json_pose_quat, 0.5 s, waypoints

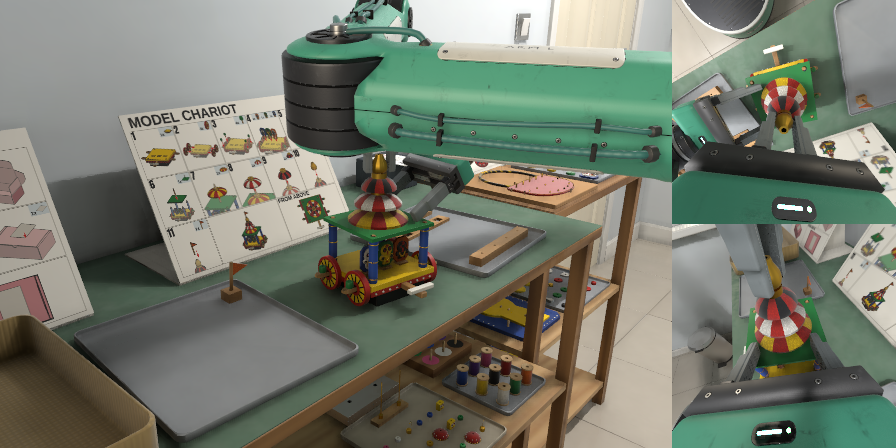R 609 -14 130, 26 81 -52, 95 -30 0, 75. L 623 31 208, 0 -1 -100, 67 74 0, 25. Base. Camera 129 815 436, 56 -76 -33, -81 -59 0
{"right": {"position": [0.609, -0.014, 0.130], "rotation": [0.288, -0.705, -0.515, -0.394], "gripper": 0.075}, "left": {"position": [0.623, 0.031, 0.208], "rotation": [0.002, 0.362, 0.932, -0.003], "gripper": 0.025}, "base": [0.000, 0.000, 0.000]}

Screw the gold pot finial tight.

{"right": {"position": [0.609, -0.014, 0.124], "rotation": [0.285, -0.708, -0.516, -0.388]}, "left": {"position": [0.624, 0.031, 0.207], "rotation": [0.001, 0.354, 0.935, -0.002], "gripper": 0.040}}
